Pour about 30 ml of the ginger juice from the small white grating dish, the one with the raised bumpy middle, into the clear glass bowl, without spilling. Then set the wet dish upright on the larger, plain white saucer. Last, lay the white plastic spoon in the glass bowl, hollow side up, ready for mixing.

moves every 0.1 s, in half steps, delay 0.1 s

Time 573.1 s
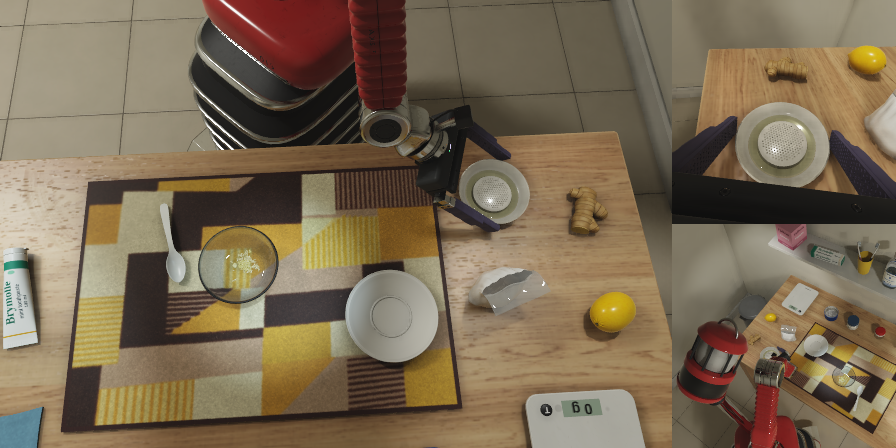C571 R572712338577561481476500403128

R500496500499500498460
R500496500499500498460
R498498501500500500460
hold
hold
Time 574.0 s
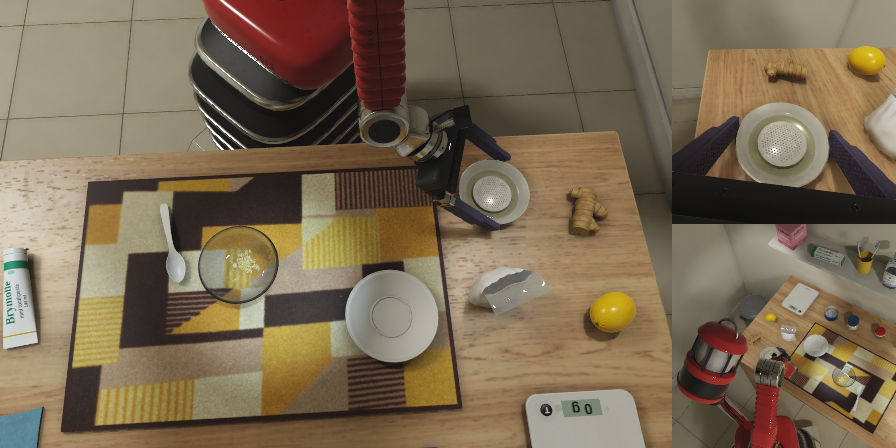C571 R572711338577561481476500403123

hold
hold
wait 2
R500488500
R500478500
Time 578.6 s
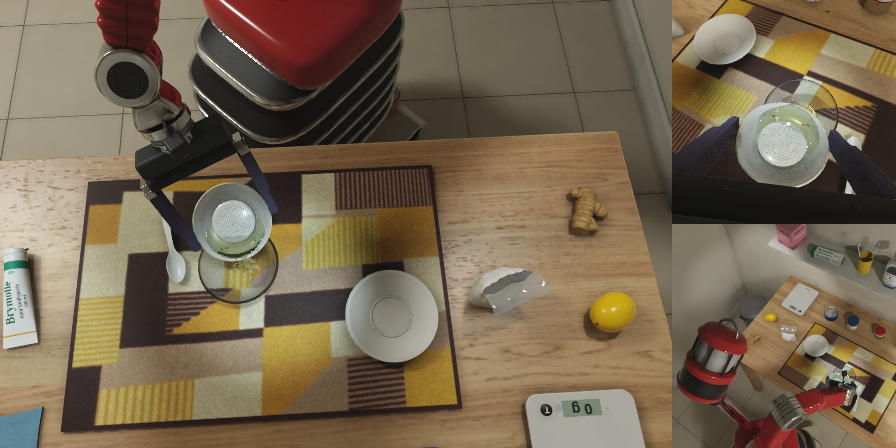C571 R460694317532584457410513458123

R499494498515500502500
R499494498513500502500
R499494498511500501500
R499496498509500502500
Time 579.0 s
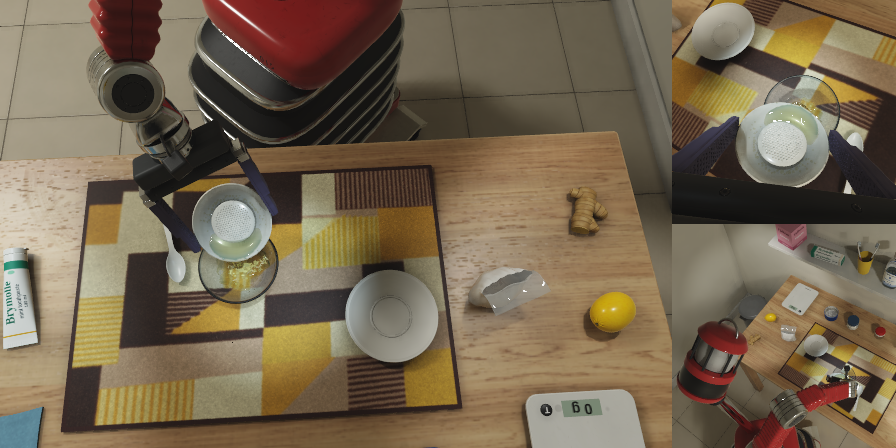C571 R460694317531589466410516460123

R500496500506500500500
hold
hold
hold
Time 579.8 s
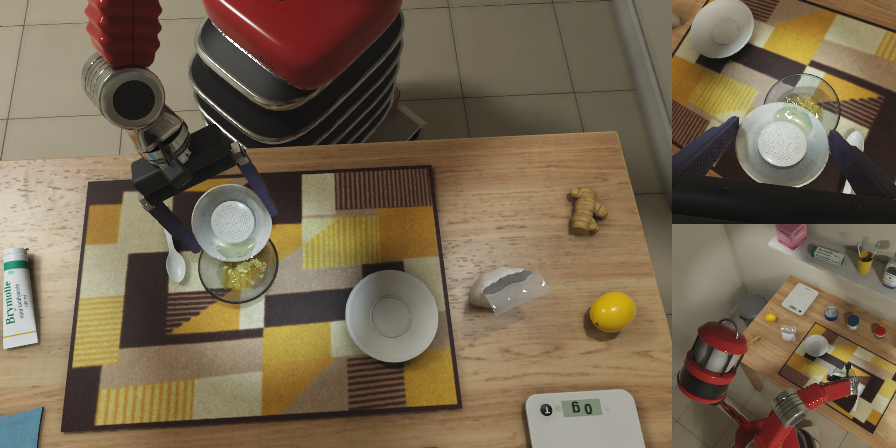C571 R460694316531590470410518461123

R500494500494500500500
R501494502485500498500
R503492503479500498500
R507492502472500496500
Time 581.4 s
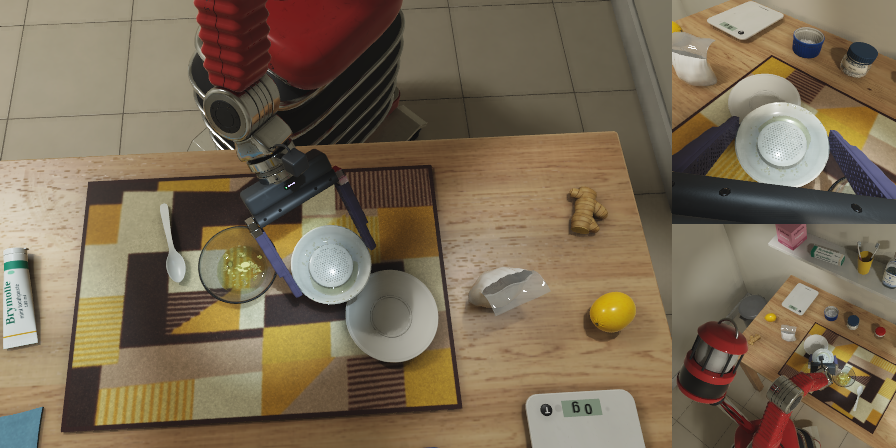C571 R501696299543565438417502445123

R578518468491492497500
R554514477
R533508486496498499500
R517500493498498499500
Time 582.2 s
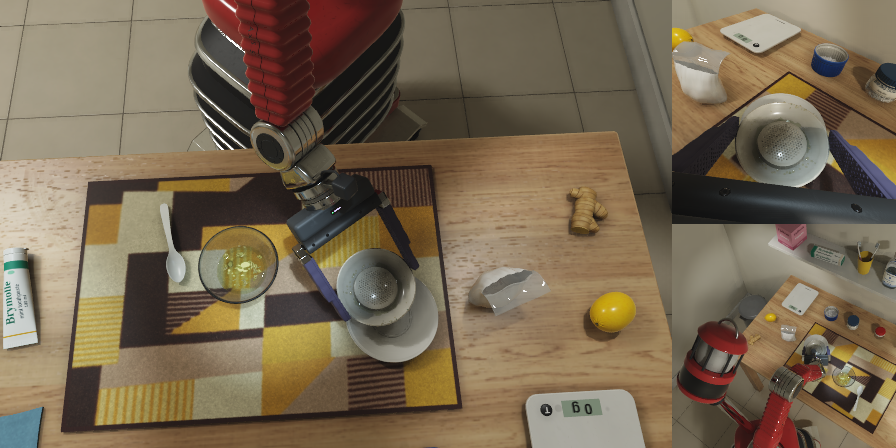C571 R517700292547561436420500441123

R505498494
R510500484
R519504473
R525506465498500501500
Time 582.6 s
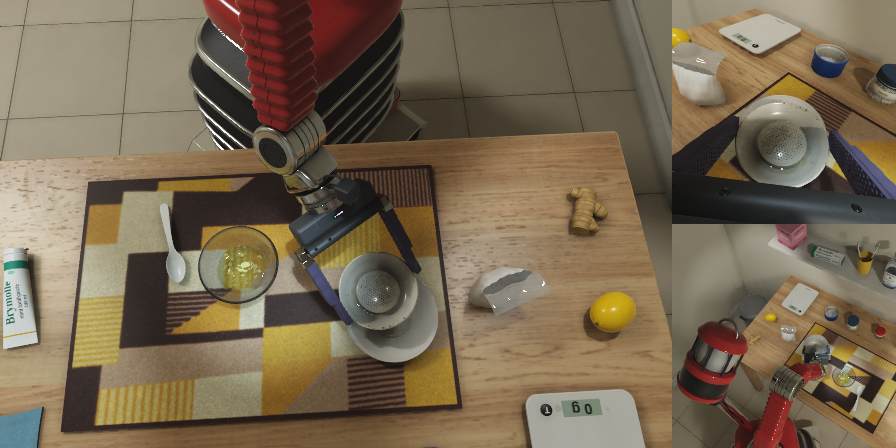C571 R518701290547561436420500441123

R526510463
R521512466
R516516478
R509516489
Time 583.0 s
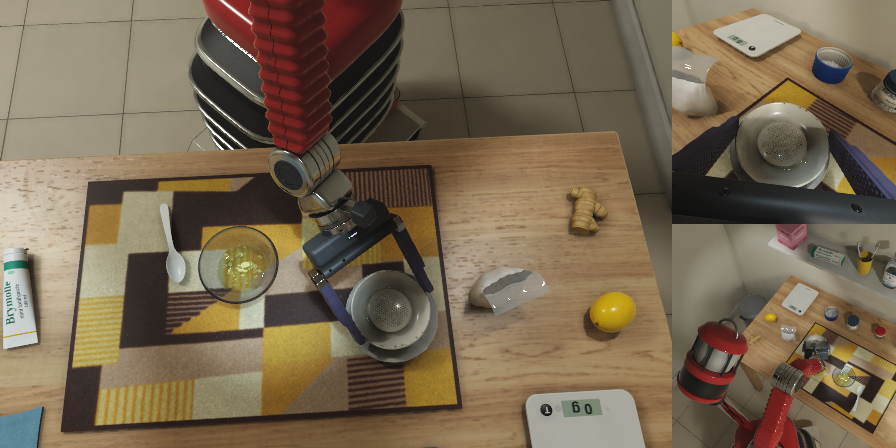C571 R522704284547561436420500441123

R503516495
R499510498500500500515
R500504500
hold
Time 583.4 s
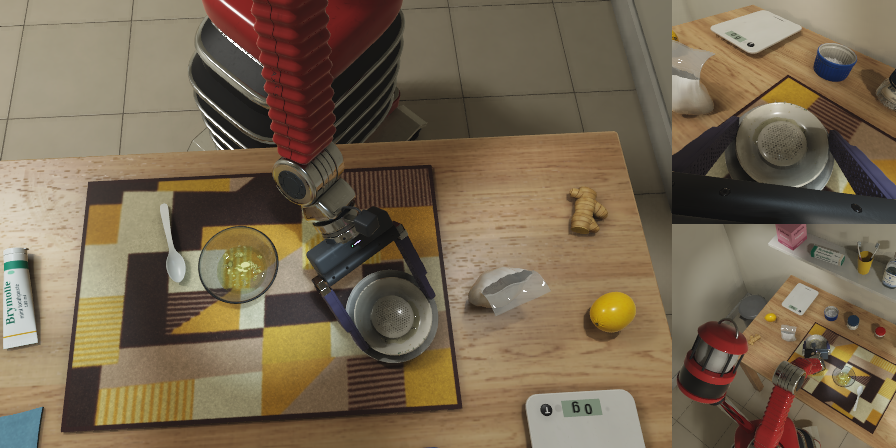C571 R523707282547561436420500441123

hold
hold
hold
hold
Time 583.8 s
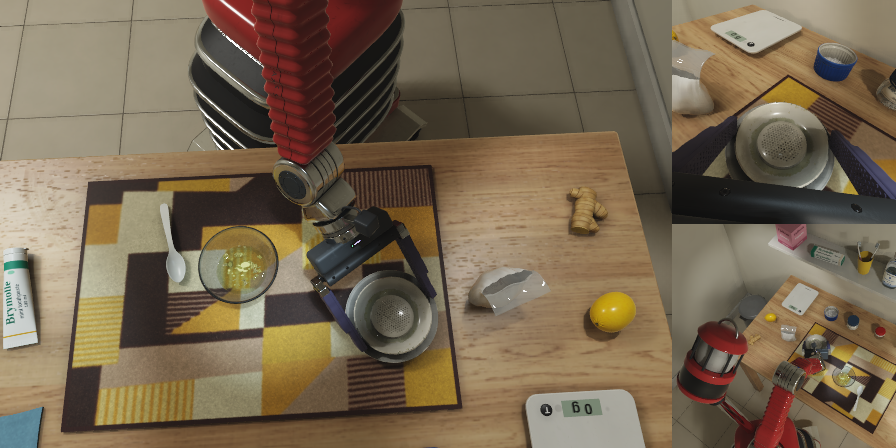C571 R524707282547561436420500441128

hold
hold
R495490506
R493478511
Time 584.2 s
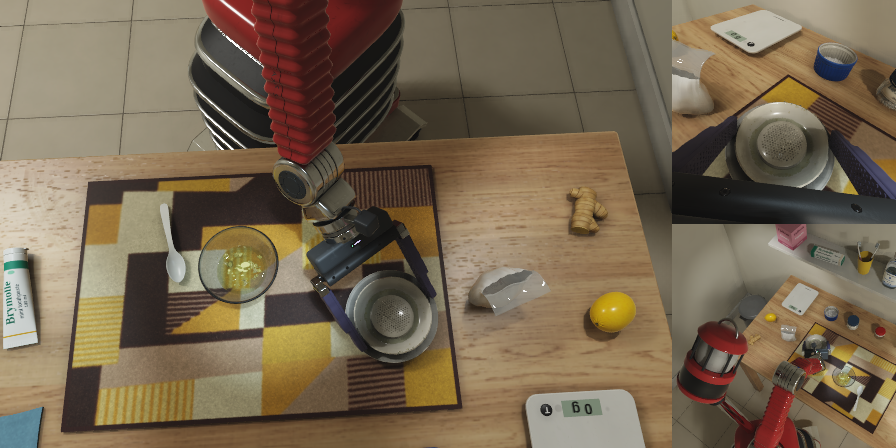C571 R523707282547561436420500441128

R486466517
R478458523
R462452533498502501500
R445450538498504501460
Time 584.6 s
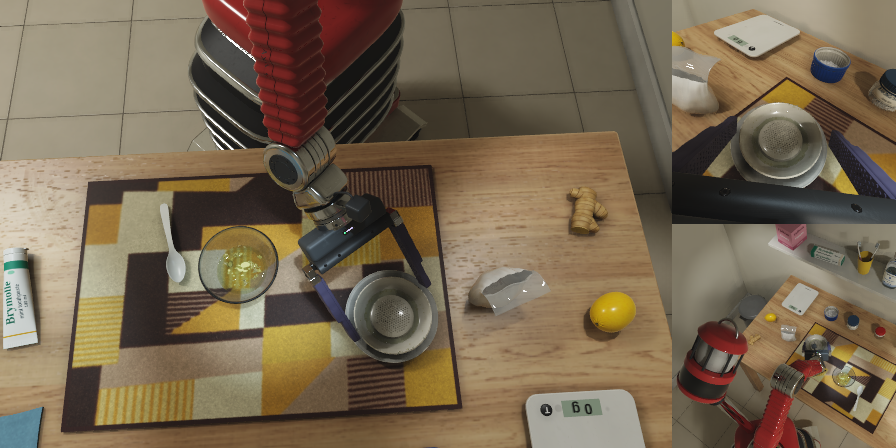C571 R521702285547561436419500441128

R423462542498506501460
R405474544501508502460
R394486545501508502500
R392490543502508501460
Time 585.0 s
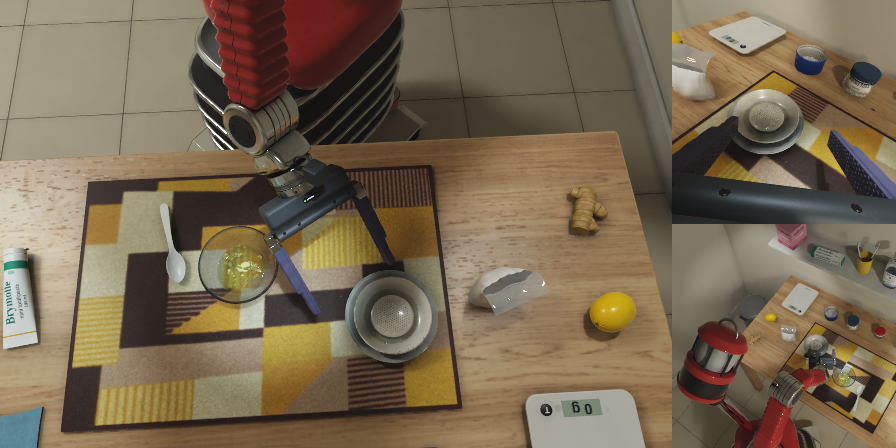C571 R503695295543561433417498445120

R391496541502510499460
R391496541500510500460
R391498541501510502460
R391496541501510502460
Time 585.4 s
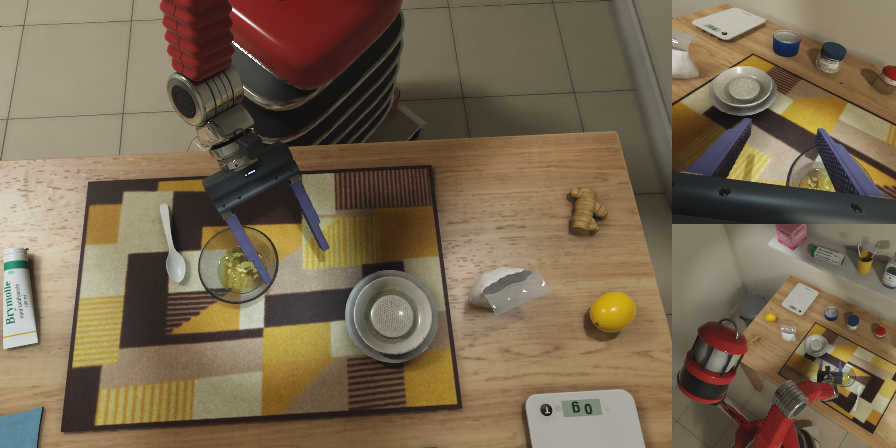C571 R481694303539561431414499450084

R391496541500510500460
R392498543500510500463
R391502541500512500500
R391506541500512500500
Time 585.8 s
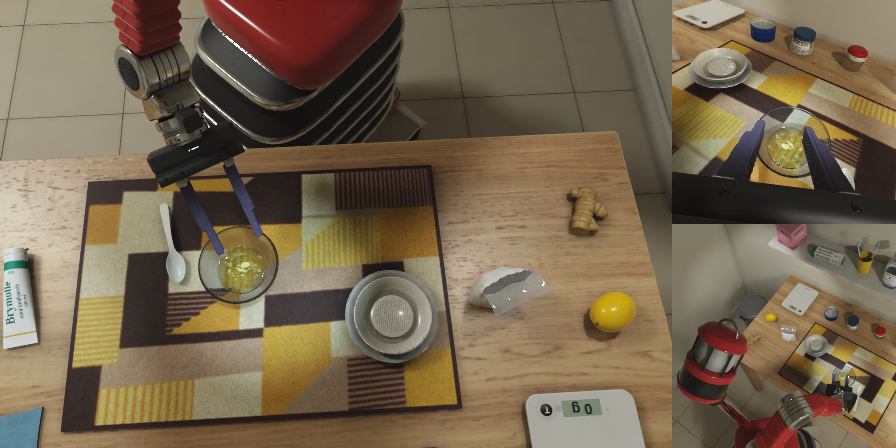C571 R459694312534561428410498456048

R391510541500514500500
R393512541500514500500
R405512537499514498500
R419510531501512498500
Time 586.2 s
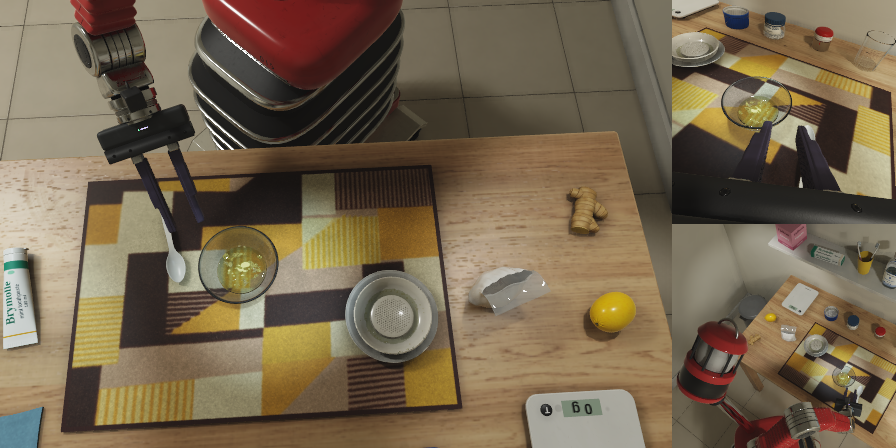C571 R440696319529560426407499463034

R444506521502510499500
R464502513
R483500505501504502500
hold
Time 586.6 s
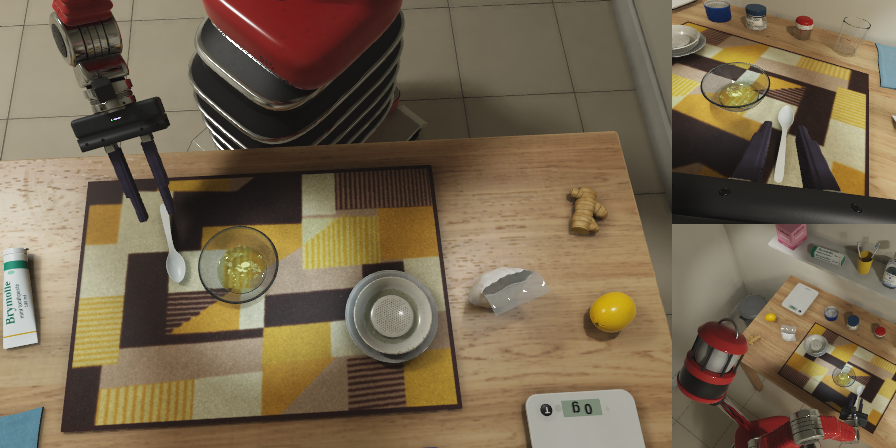C571 R427699324525560424405500469034

hold
hold
R501502496
R503512491
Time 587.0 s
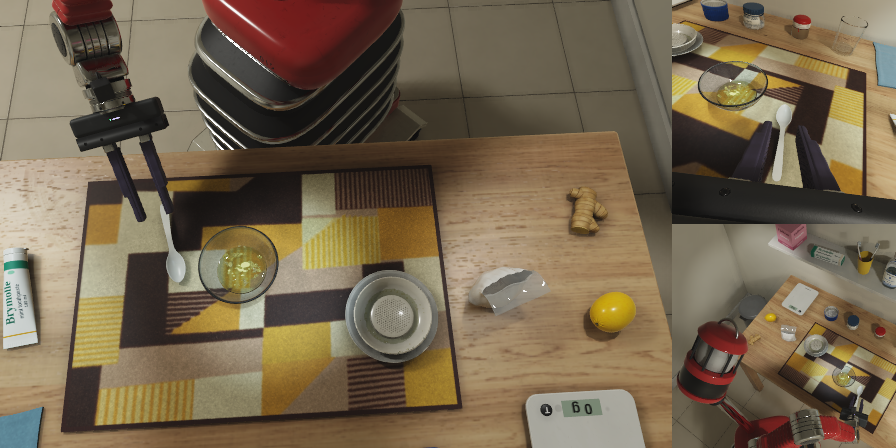C571 R427699324524561424405500470034

R505526482
R508534477500502500500
R509538476
R508534479
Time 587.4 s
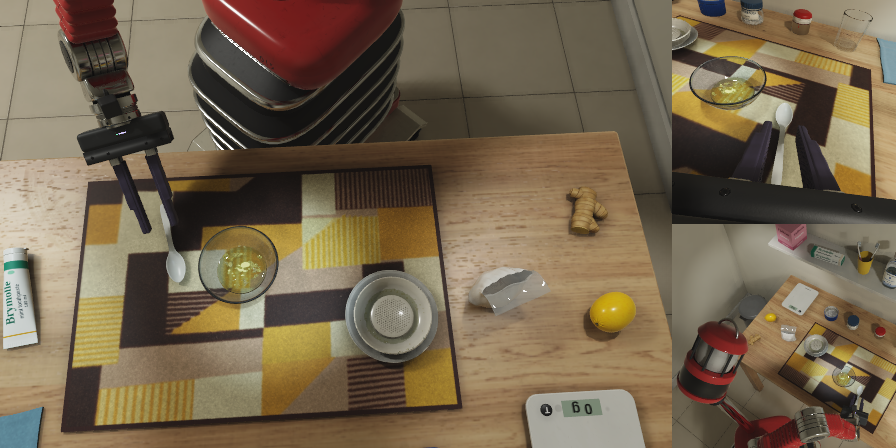C571 R427704321524561424405500470034

R505528482
R504524486
R503518491
R502512493
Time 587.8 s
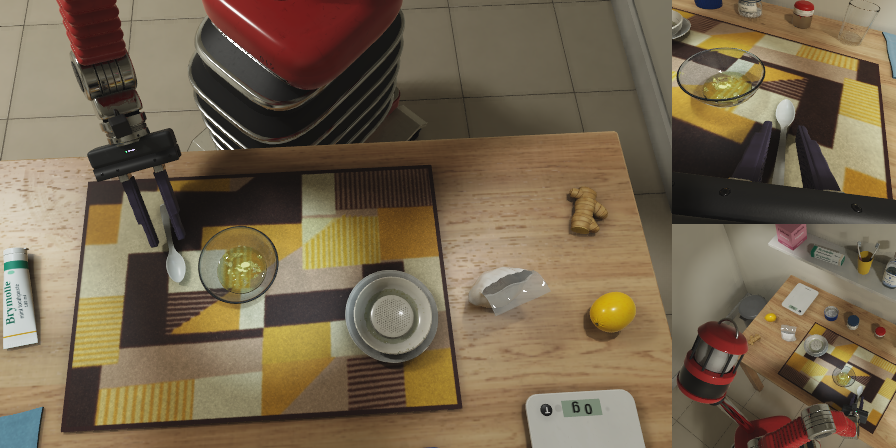C571 R429711317523561424404500471034

hold
hold
R500496500
R500496500500500500466
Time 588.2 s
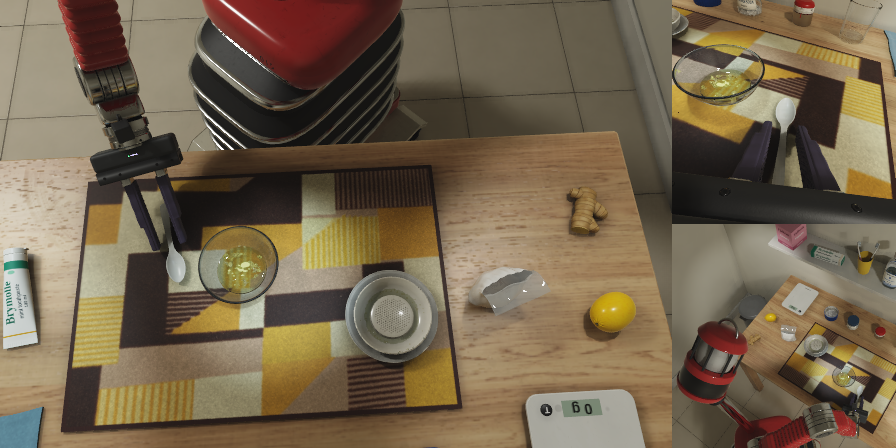C571 R429712316523561424404500471034

hold
hold
hold
hold
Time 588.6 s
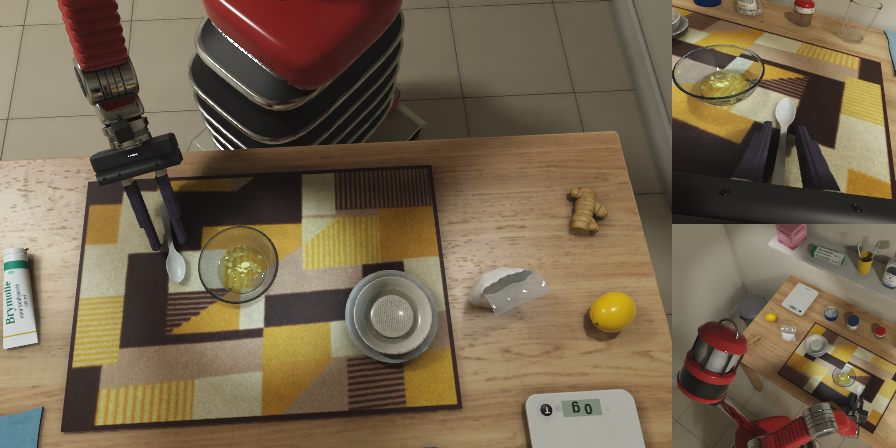C571 R429712316523561424404500471034

hold
hold
hold
hold
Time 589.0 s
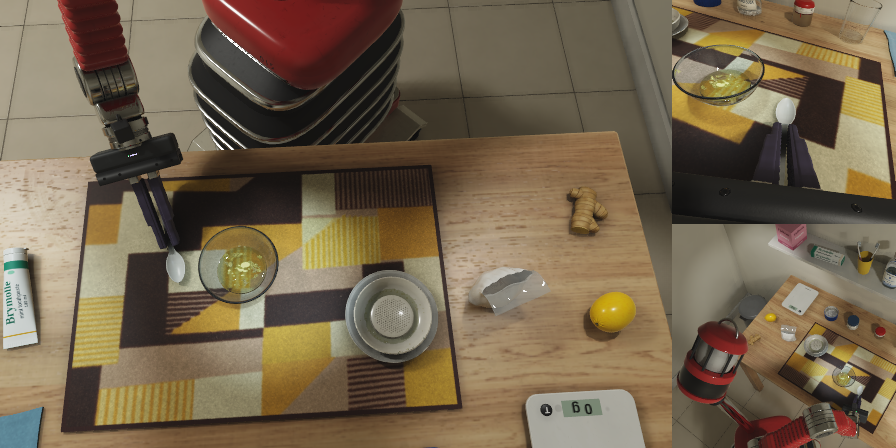C571 R429712316523561424404500471009

hold
hold
hold
R500488500
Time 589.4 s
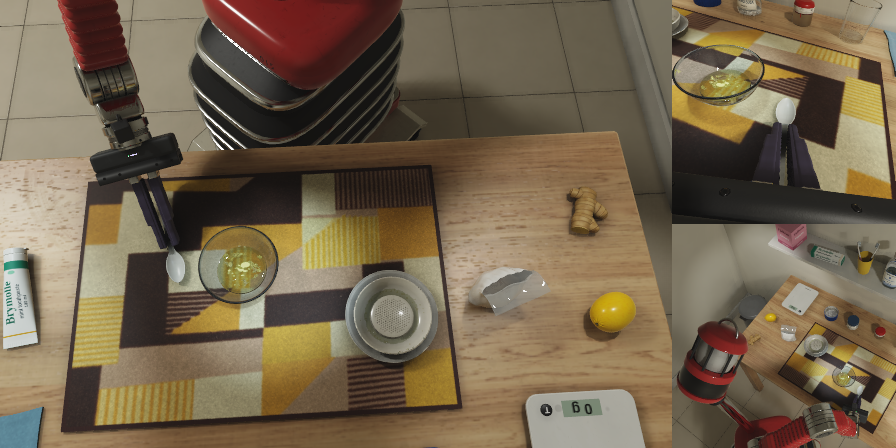C571 R429712316523561424404500471008

R500476500
R500454500
R502438499
R508426500502500499500
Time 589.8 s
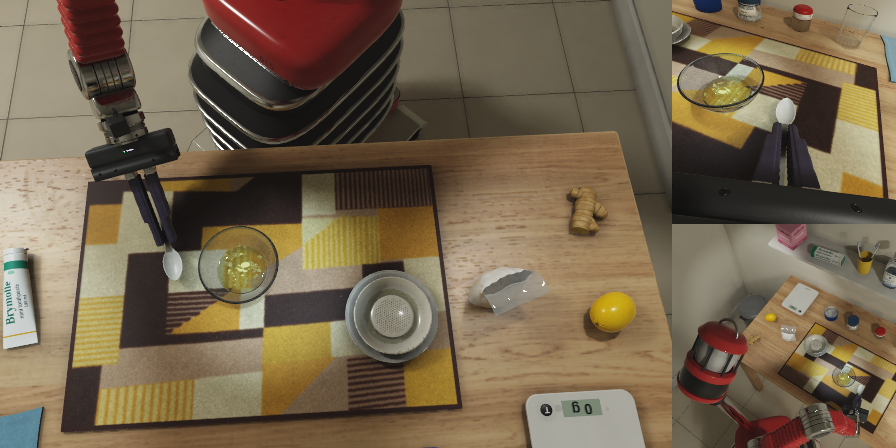C571 R429707316523561424404500471008

R520428498506500500500
R539442499511500503500
R560464497516498505500
R580486495523498508500
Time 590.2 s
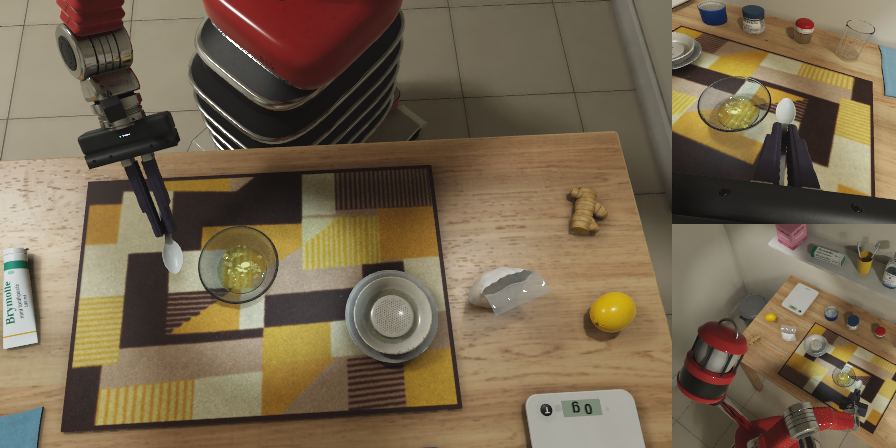C571 R433695315522564426404500471008

R592500493526498509500
R586504495523498508500
R572502497520498504500
R548500498514498504500
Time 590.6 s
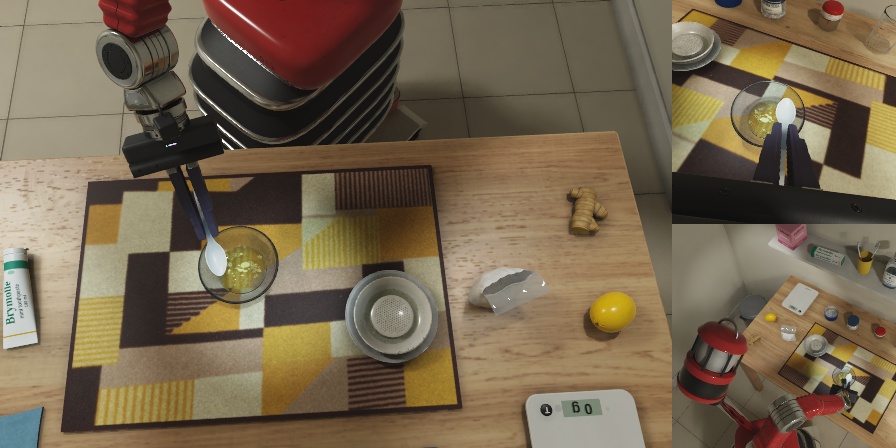C571 R451695314519577439405500470008

R529498498507500502500
R512498498504500501500
R504498501502500499500
hold
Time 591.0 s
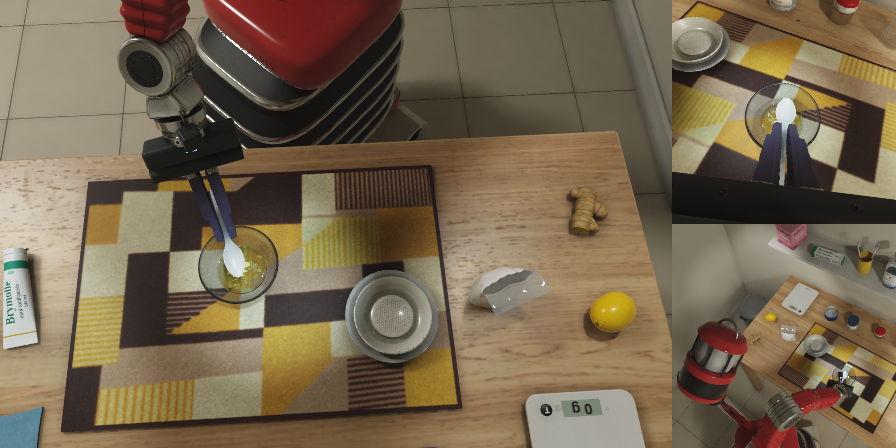C571 R457695314518580443405500470008

hold
hold
R501504498502500501500
R503514495505498503500
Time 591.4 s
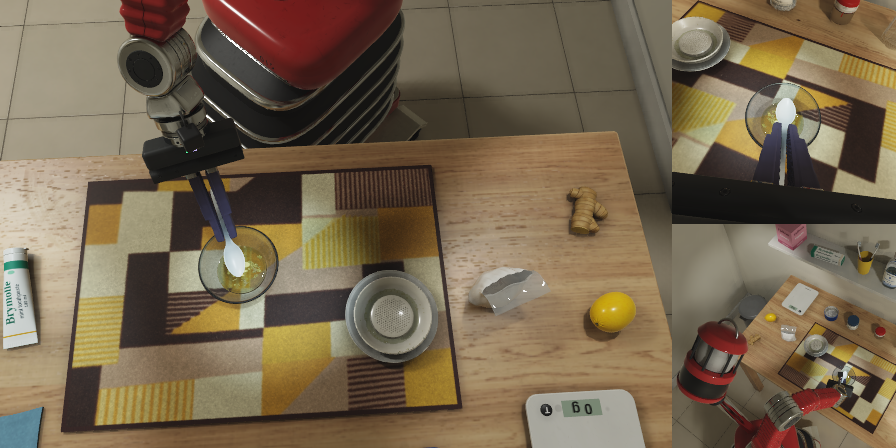C571 R457695314518580443405500470008

R503526491509498503500
R505534490511498503500
R505536490511500503500
R502530493507500504500
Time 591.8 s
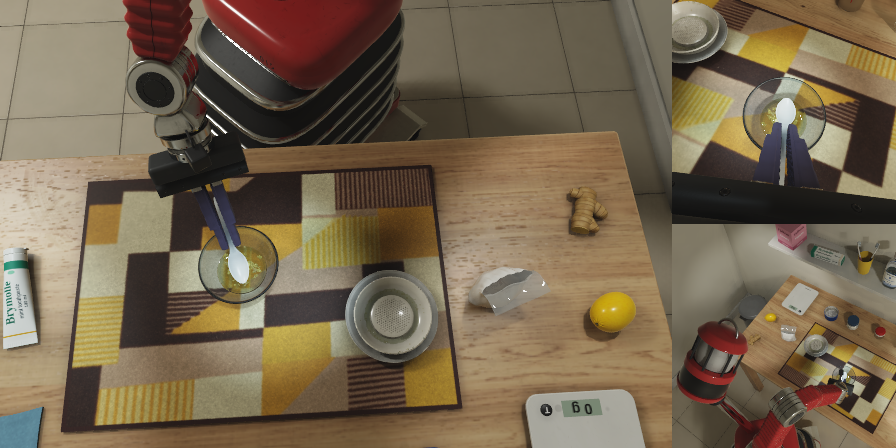C571 R457701312517584449405500468008

R501522498505500503500
R502514499
hold
R500500500
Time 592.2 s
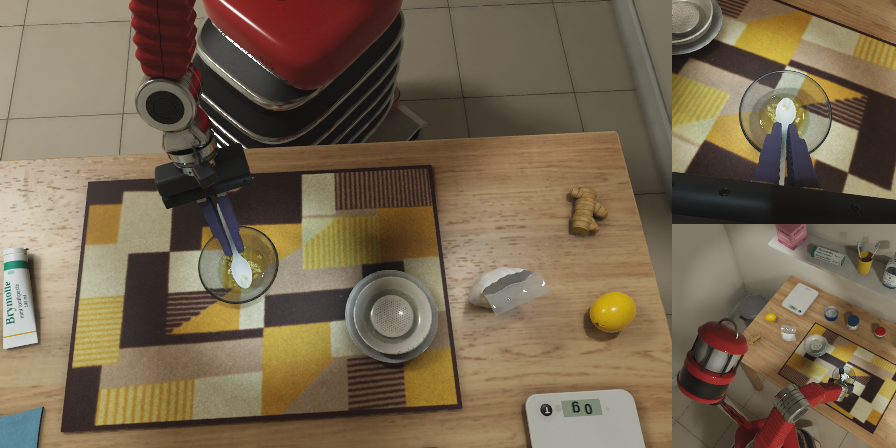C571 R458706311516586452405500469008

R500498500
hold
hold
hold
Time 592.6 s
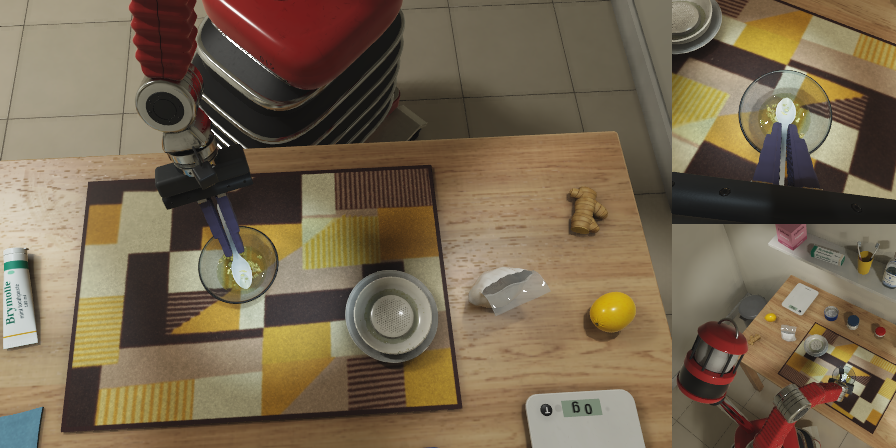C571 R458706311516586452405500469008

R500496500500500500516
hold
hold
hold
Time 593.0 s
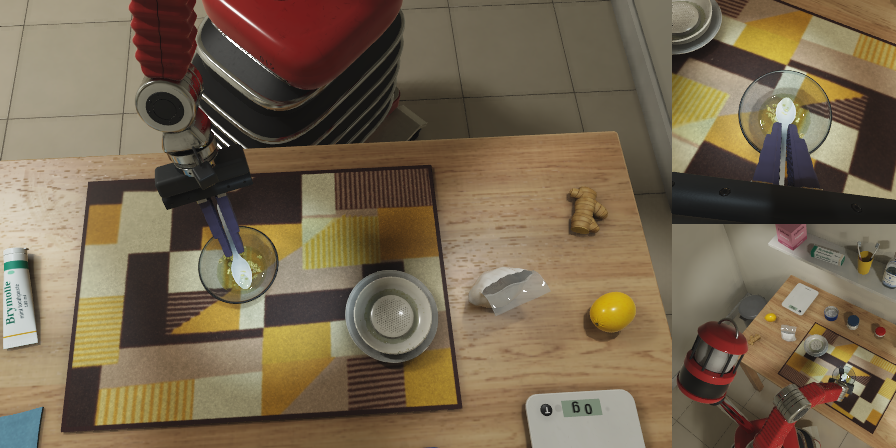C571 R458706311516586452405500469008

hold
hold
hold
hold
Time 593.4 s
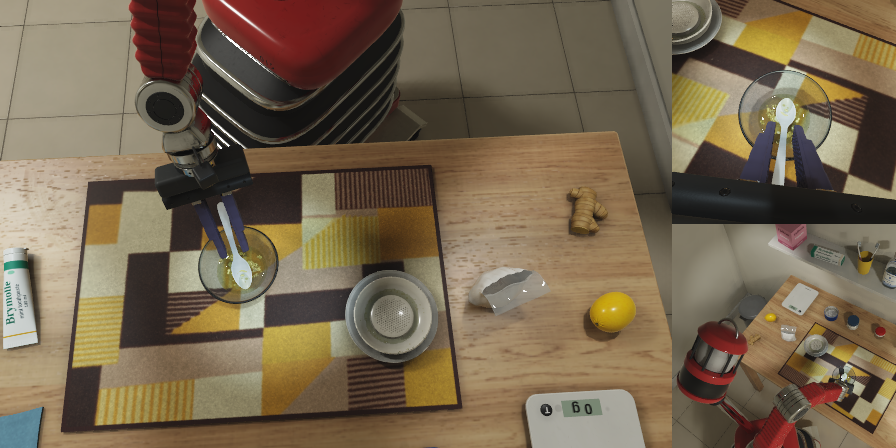C571 R458706311516586452405500469024

R501494502
R499484504
R498468507500500500540
R495450512498500501540
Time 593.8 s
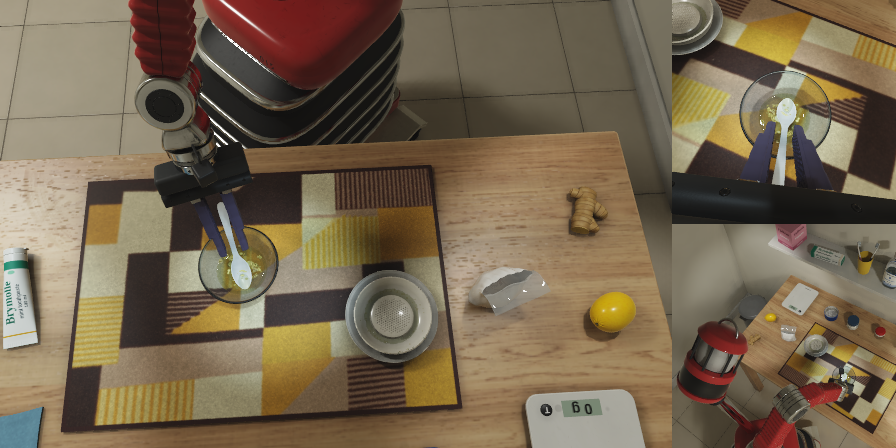C571 R458705312516586452405500469024

R493434519495500497540
R492424528488500495540
R491422532481500493540
R491428534474500491540
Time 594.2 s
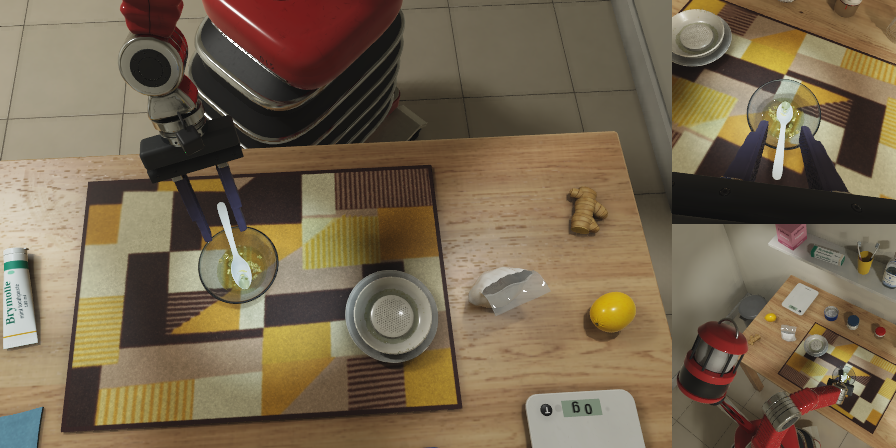C571 R456692316518583447405500469048

R490436530472500490540
R491446526472500492540
R494456521477500492540
R496468514486500494540
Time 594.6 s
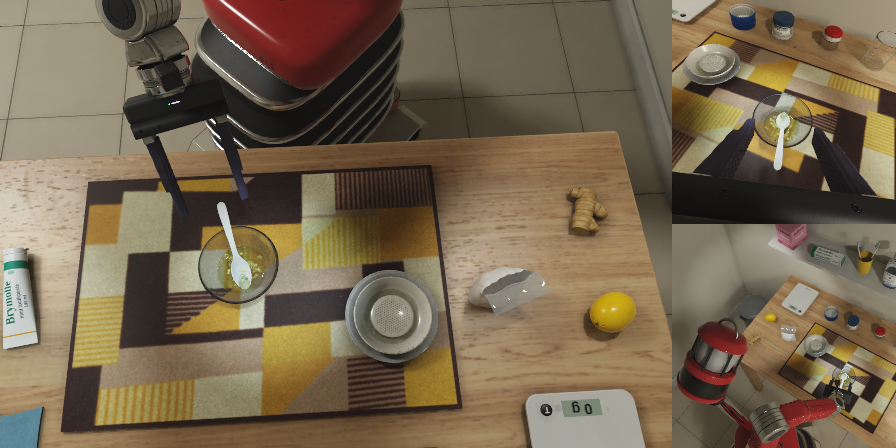C571 R454681321522572434405500469080

R497480509493500498539
hold
R501496502498500501500
hold
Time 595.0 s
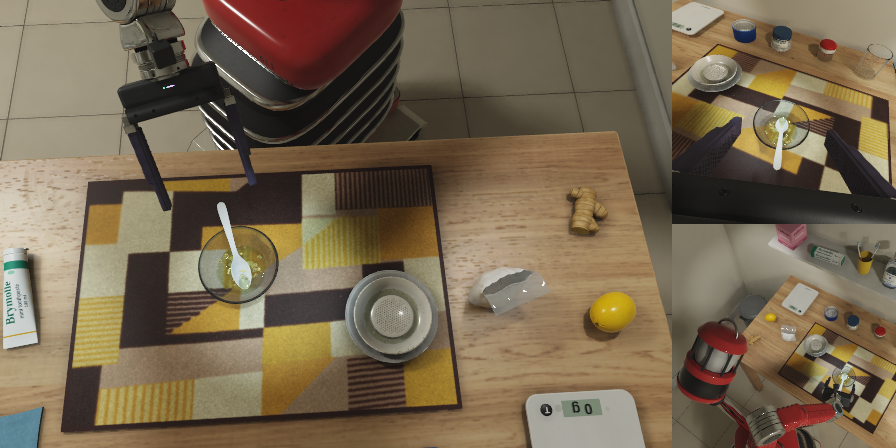C571 R454677324523566429405500469120

hold
hold
hold
hold
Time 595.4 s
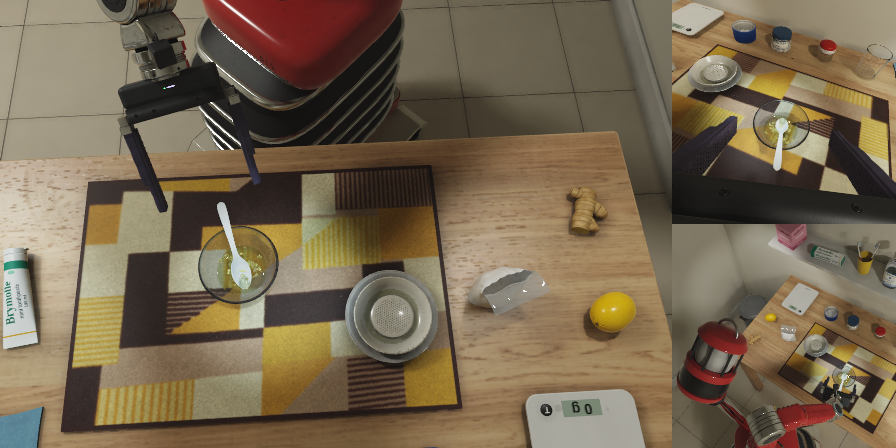C571 R454677324523566429405500469128

hold
hold
hold
hold
